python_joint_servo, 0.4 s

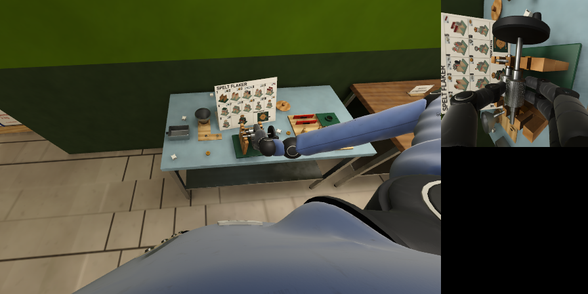R joints 67 63 -120 127 19 -71 -92, 647 -337 136, 73 -15 -66, -67 3 -74, 32, tips 0 -26 176, 15 29 178, -15 28 178. Torso joints 933. Base. Camera 125 -23 901, 53 -11 -84, -20 -98 0
arm.servo_j([1.168, 1.098, -2.099, 2.221, 0.335, -1.233, -1.612])
arm.gripper.move(0.032)
arm.move_thumb(0.000, -0.026, 0.176)
arm.move_index(0.015, 0.029, 0.178)
arm.move_middle(-0.015, 0.028, 0.178)
torso.move(0.933)
base.move(0.000, 0.000, 0.000)

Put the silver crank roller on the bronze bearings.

arm.servo_j([1.164, 1.089, -2.091, 2.218, 0.314, -1.258, -1.600])
arm.gripper.move(0.017)
arm.move_thumb(0.000, 0.003, 0.165)
arm.move_index(0.015, -0.001, 0.165)
arm.move_middle(-0.015, 0.002, 0.169)
